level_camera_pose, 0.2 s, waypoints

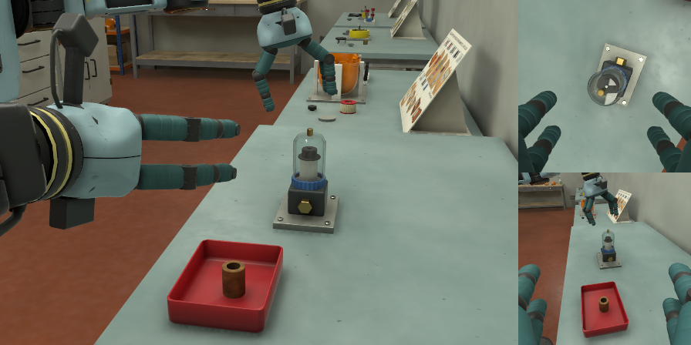R -91 147 463, 35 24 91, 93 1 -36, 112, tips 19 -66 131, 19 66 131, -19 66 131, -19 -66 131. L 63 198 879, 24 97 -8, -97 23 -9, 85, tips 19 51 131, 19 -51 131, -19 -51 131, -19 50 131. Base. Camera 410, 0 35 93, 100 0 0
R477537366535524591593501464112t500500500i500500500m500500500r500500500 L516549470524597492403523491085t500500500i500500500m500500500r500500500 B500500500

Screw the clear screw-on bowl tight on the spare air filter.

L509541472546587484422531446086
